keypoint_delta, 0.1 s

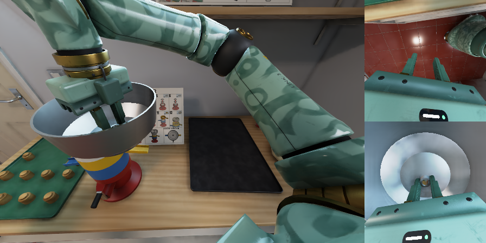R -152 180 209, 0 100 0, 47 0 88, 24. L -524 384 -22, 0 100 0, 95 0 -32, 42. Base. Head -32 38. Camera 512, 0 61 79, 100 0 0

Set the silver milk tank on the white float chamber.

R501499500504500508494500491 L500500500500500500501500500 B508514484
